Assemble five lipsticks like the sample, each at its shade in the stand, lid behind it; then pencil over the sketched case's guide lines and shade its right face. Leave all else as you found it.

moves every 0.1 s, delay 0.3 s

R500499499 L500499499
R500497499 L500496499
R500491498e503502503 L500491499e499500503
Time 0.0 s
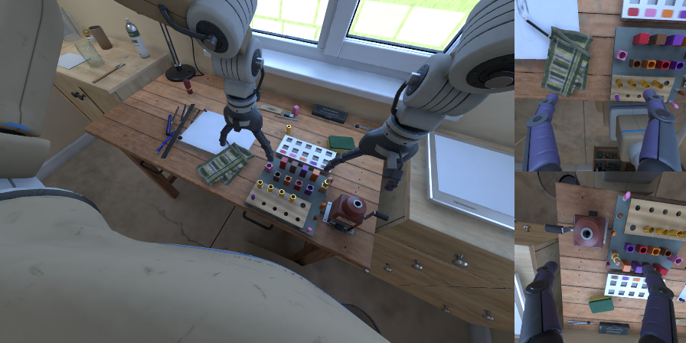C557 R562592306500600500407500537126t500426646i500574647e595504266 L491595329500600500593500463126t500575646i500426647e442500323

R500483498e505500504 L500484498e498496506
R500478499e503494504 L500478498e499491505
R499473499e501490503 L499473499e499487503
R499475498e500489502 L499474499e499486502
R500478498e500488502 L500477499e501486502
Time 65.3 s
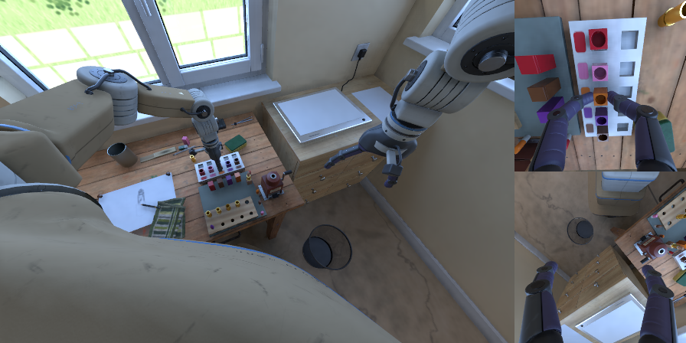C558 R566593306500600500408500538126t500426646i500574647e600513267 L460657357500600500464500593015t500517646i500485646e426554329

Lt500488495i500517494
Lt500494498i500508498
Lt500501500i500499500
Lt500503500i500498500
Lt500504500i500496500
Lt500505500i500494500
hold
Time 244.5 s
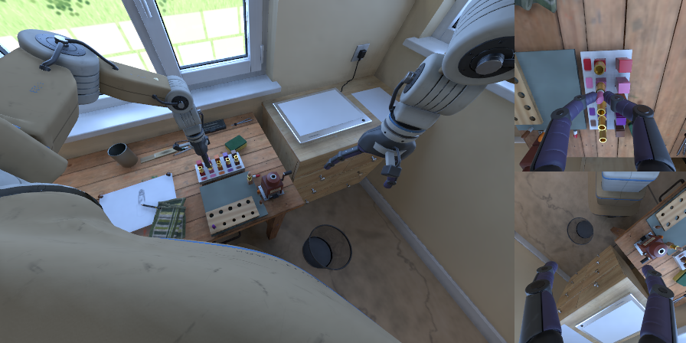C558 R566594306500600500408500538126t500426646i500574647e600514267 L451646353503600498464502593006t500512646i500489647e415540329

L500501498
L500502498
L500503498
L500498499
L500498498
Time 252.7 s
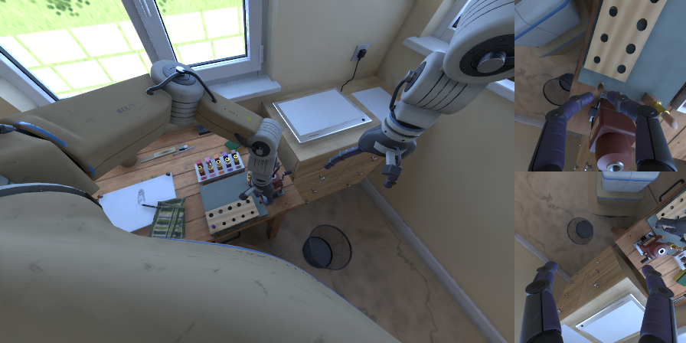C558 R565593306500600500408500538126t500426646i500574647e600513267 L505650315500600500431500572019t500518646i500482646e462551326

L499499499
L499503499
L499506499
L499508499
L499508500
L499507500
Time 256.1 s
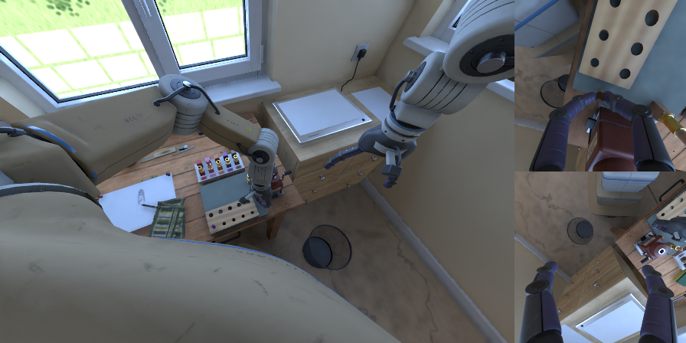C558 R565593306500600500408500538126t500426646i500574647e599513267 L505657315500600500431500572007t500511646i500487646e462556325

L493478505500503500500
L486482511500505500500
L479485517500507500500
L473489520499508501500
L471493520499508501500
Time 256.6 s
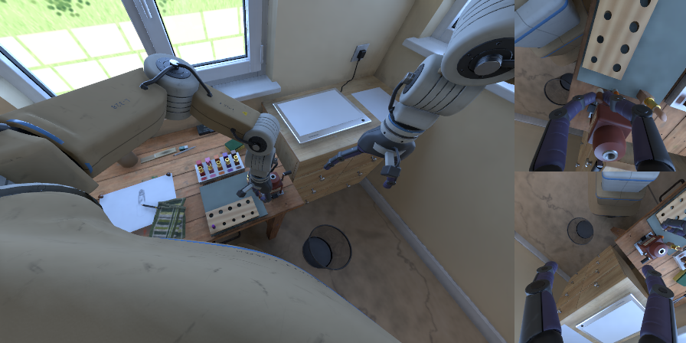C557 R563592307500600500408500539126t500426646i500574647e596512268 L501643318500600500433500574007t500511646i500487646e456546330

L471494521500508500500
L472495521500508500500
L475494523500507500500
L480494526500507501500
L486496529500508501500
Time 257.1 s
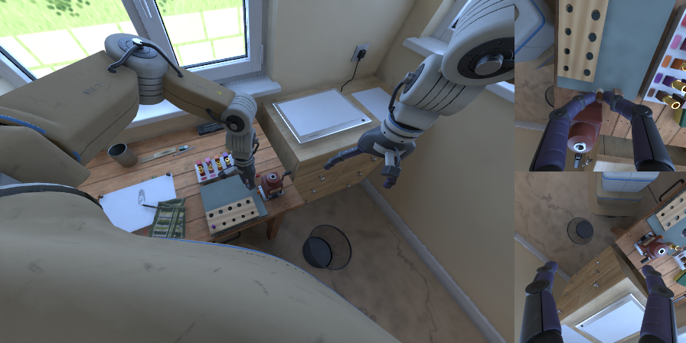C558 R565594306500600500408500538126t500426646i500574647e600514267 L490641327500600500443500582007t500511646i500487646e445542332

L491497532501508500500e500493500
L494498533501507500500
L496498533501507500500
L497499533501506500500
L497499533501504500500
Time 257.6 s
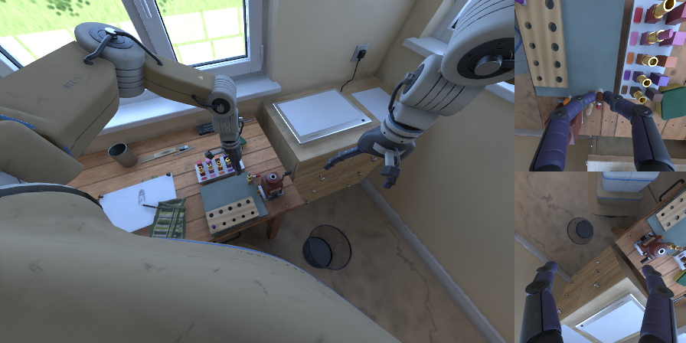C558 R566594306500600500408500538126t500426646i500574647e600514267 L481639343500600499456501590007t500511646i500487646e437539332

L498502528
L499505523
L499504513
L500502503
L500501498
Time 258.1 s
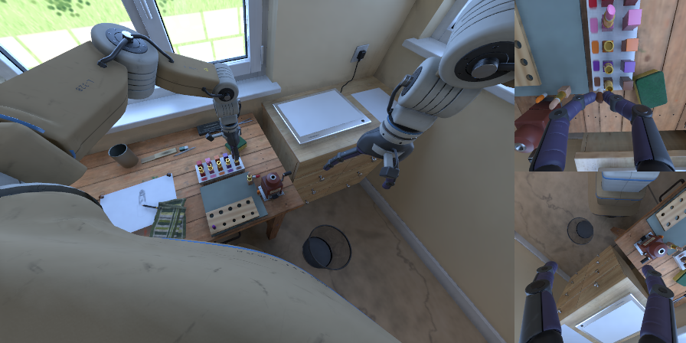C559 R565595306500600500408500538126t500426646i500574647e600514267 L479641361500600499464501593007t500511646i500487646e443540332

L499500497
L499500498
L500500499
hold
L500499498
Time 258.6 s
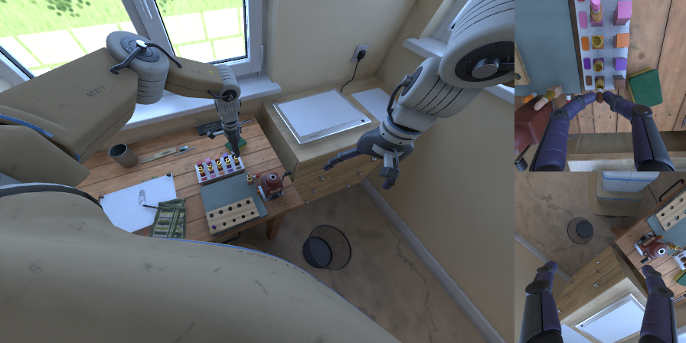C559 R565595306500600500408500538126t500426646i500574647e600514267 L478643364500600500464500593007t500511646i500487646e446542331

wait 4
L500498498
hold
L500497498
hold
L500498498
hold
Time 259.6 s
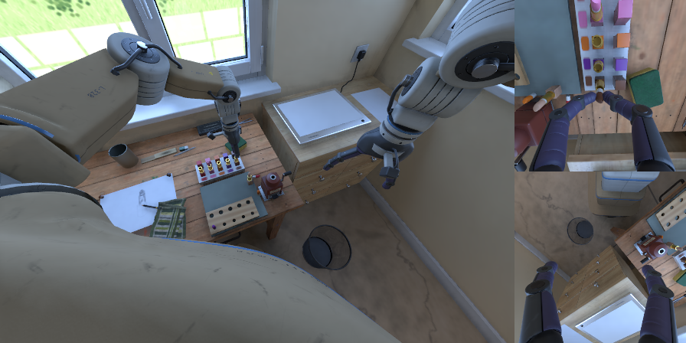C559 R565595306500600500408500538126t500426646i500574647e600514267 L478643364500600500464500593007t500511646i500487646e446543331

L500499498499500500500
L499500498499500499500
L498500498499500499500
L498500498499500498500
L499500498
L500500498
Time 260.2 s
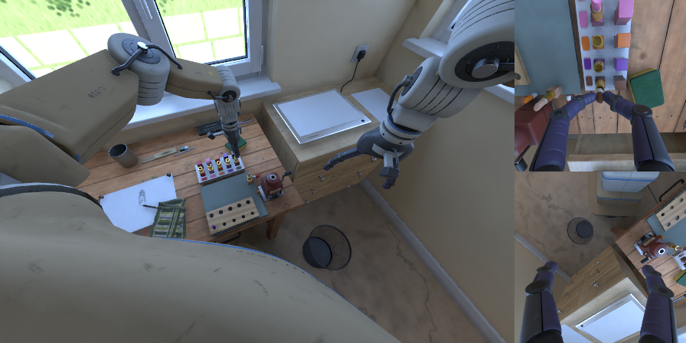C559 R565595306500600500408500538126t500426646i500574647e600514267 L478643364500600499464501593007t500511646i500487646e446543331

L500501498
L500501498
L500501499
L499501499
L499501499
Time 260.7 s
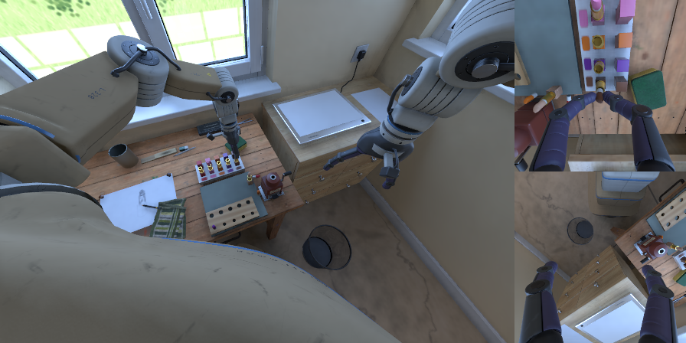C559 R565595306500600500408500538126t500426646i500574647e600514267 L478645364502600498464503593007t500511646i500487646e445544331

L500501498
L500500498
hold
hold
Lt500493497i500510497
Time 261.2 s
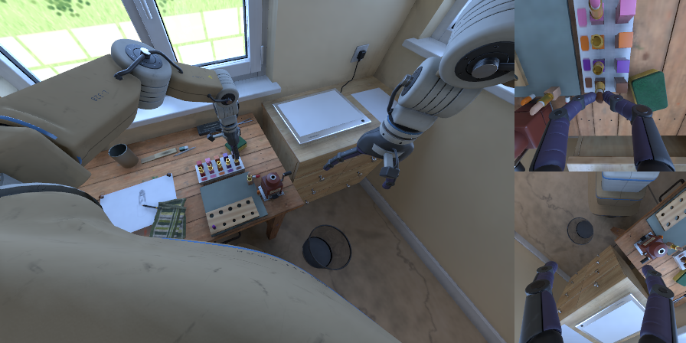C559 R565595306500600500408500538126t500426646i500574647e600514267 L478646364502600498464503593007t500511646i500487646e446545331

L500499498t500489495i500516494
Lt500487494i500519492
L500500498t500486493
L500500498
L499501498t500487494
L499501498i500519491
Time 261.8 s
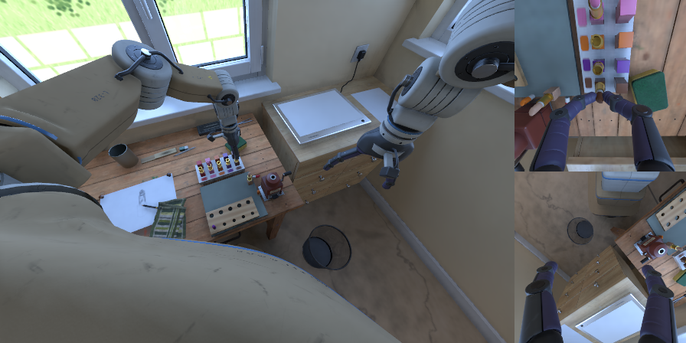C559 R565595306500600500408500538126t500426646i500574647e600514267 L478647365502600498464503593006t500511646i500488646e446545331

L500501498
hold
L500501498
L500502498
L500502498
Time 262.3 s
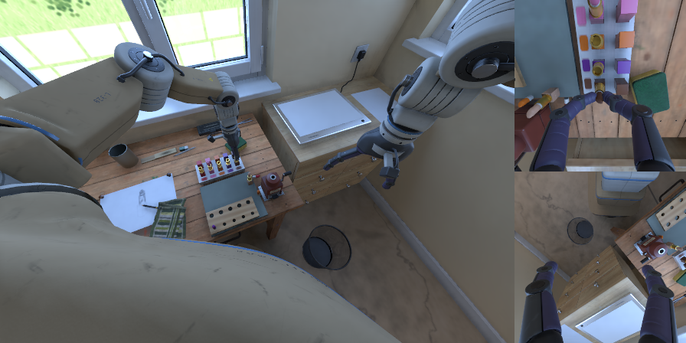C559 R565595306500600500408500538126t500426646i500574647e600514267 L478648365502600498464503593006t500510646i500488646e446546331

L500503497
hold
hold
hold
L499501498t500493498i500510497
L499499498t500501500i500501500
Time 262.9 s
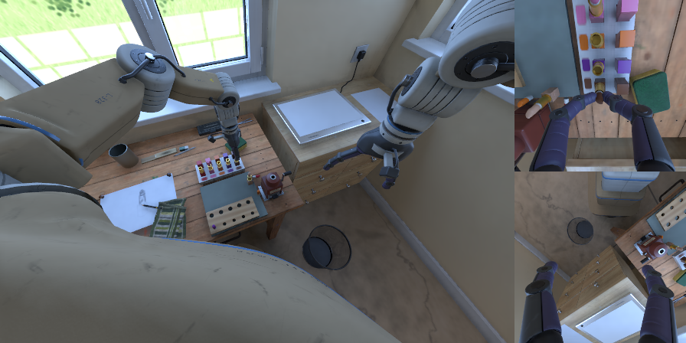C557 R563592307500600500408500539126t500426646i500574647e596512269 L476646367502600498465502594006t500510646i500488646e444544333

L499499498t500502500i500498500
L499499497t500504500i500496500
Lt500507500i500494500
Lt500507500i500494500
Li500497500
hold
L500497499
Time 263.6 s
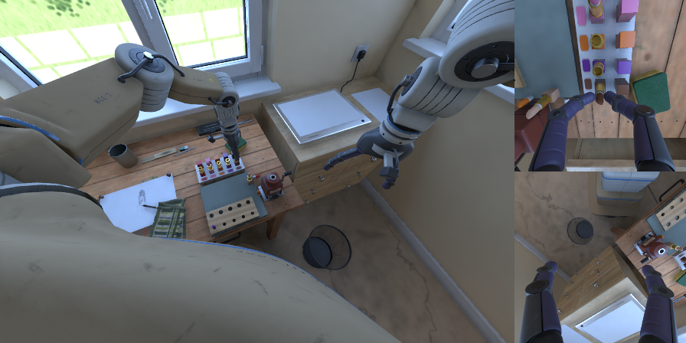C559 R565595306500600500408500538126t500426646i500574647e600514267 L478648364502600498464503593015t500515646i500484646e446546331

L500489499
L501480498
L501476497
L501477495
L504478490499501500500
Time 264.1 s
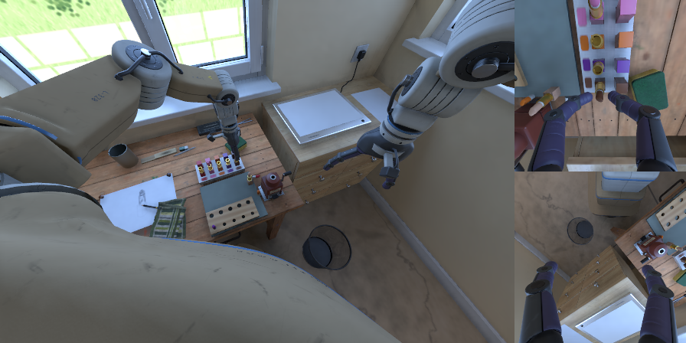C559 R565595306500600500408500538126t500426646i500574647e600514267 L478645365502600498464502593023t500520646i500481646e446545331

L510479483499503500500t500499500
L513487475500504501500t500496499i500505499
L517493470500504501500t500499500i500500501
L519497467500504501500i500500501
L519498467500504500500
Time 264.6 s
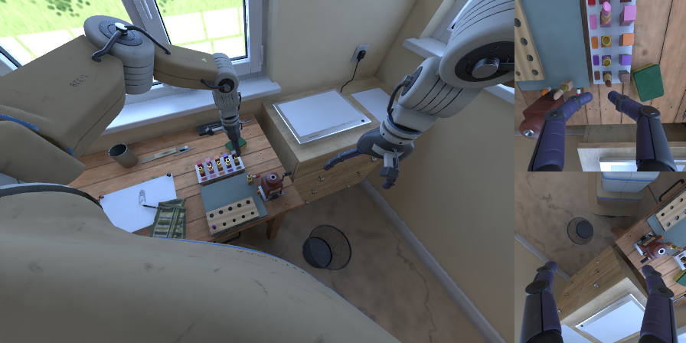C559 R565595306500600500408500538126t500426646i500574647e600514267 L481634360502600498466502594022t500519646i500481646e442537332

L518498467500504500500
L518498468500504501500
L518499467500505501500i500501499e518499498
L518499467500505500500
L518500468500504500500
